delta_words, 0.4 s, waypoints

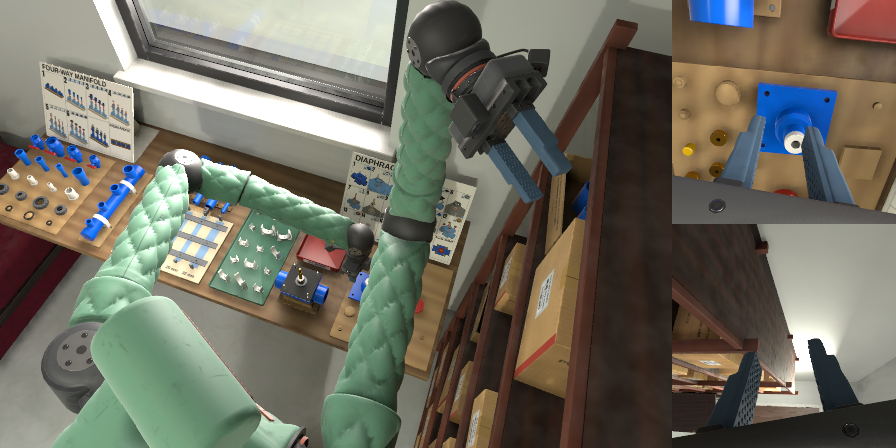R 217 392 314, 41 13 -90, 19 -98 -5, 40. L 72 1351 694, 1 100 0, 47 -1 88, 32. Base. Camera 1482, 1 84 55, 100 -1 0

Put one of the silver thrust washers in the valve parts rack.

R left 3 up 1 away 1 tipaway 0 L left 110 up 65 near 4 cw 17 B500500500
